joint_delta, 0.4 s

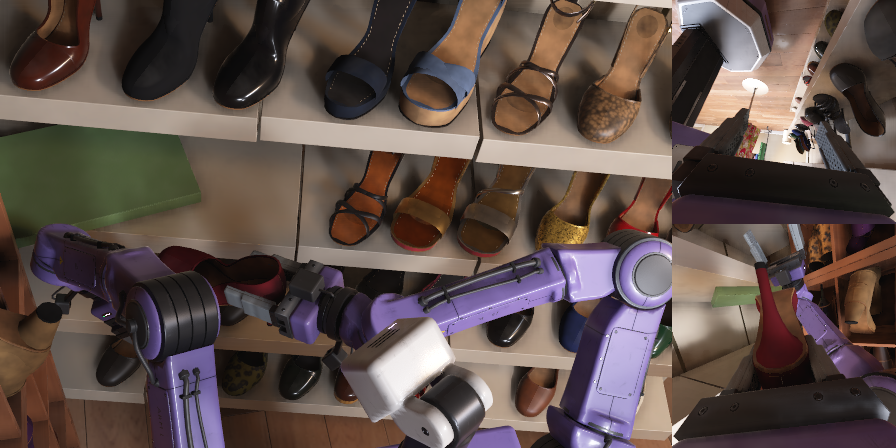R joints 136 27 86 129 36 53 -101, 378 136 447, 63 74 -23, -76 65 0, 56. L joints 141 -3 -25 96 82 -104 -117, 471 248 210, -19 -65 -74, 96 -28 0, 94. Torso joints 515. Camera -265 263 1479, 56 -21 -80, -21 -97 10

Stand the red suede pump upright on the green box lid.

R444397445309472434490490 L500500500500500500499500
